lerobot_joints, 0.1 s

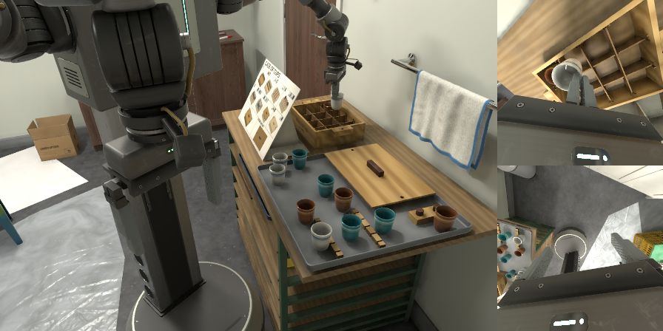R joints 112 34 -107 97 -84 18 151, 543 -275 431, 0 0 -100, 0 -100 0, 110. L joints 78 102 -134 74 -35 10 -97, 97 800 145, -2 10 -100, 23 -97 -10, 5. Torso joints 885. Base. Camera 863 -449 718, -62 58 -53, 71 70 -7
{"right_j1.pos": 112.1, "right_j2.pos": 34.2, "right_j3.pos": -106.7, "right_j4.pos": 96.8, "right_j5.pos": -84.0, "right_j6.pos": 17.6, "right_j7.pos": 151.0, "right_grip.pos": 100, "left_j1.pos": 77.9, "left_j2.pos": 101.5, "left_j3.pos": -134.4, "left_j4.pos": 73.6, "left_j5.pos": -34.7, "left_j6.pos": 10.3, "left_j7.pos": -97.1, "left_grip.pos": 4, "t1.pos": 885.3, "forward.pos": 0.0, "left.pos": 0.0, "turn_left.pos": 0.0}

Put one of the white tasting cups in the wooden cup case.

{"right_j1.pos": 112.0, "right_j2.pos": 34.2, "right_j3.pos": -106.7, "right_j4.pos": 96.9, "right_j5.pos": -83.9, "right_j6.pos": 17.4, "right_j7.pos": 151.0, "right_grip.pos": 100, "left_j1.pos": 75.5, "left_j2.pos": 97.3, "left_j3.pos": -141.4, "left_j4.pos": 72.0, "left_j5.pos": -25.5, "left_j6.pos": 12.3, "left_j7.pos": -91.3, "left_grip.pos": 0, "t1.pos": 886.9, "forward.pos": 0.0, "left.pos": 0.0, "turn_left.pos": 0.0}
